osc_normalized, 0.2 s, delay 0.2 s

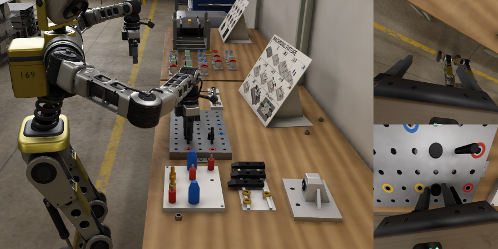R 438 -200 43, 0 0 -100, 0 -100 0, 30. L 322 321 182, 0 0 -100, 0 -100 0, 110. Base. Camera 100 -1516 690, 22 88 -41, 97 -24 2

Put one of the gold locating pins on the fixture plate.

[-0.001, 0.000, 0.109, 0.000, 0.000, 0.000, 0.39, 0.000, 0.000, 0.000, 0.000, 0.000, 0.000, -1.00, 0.000, 0.000, 0.000]
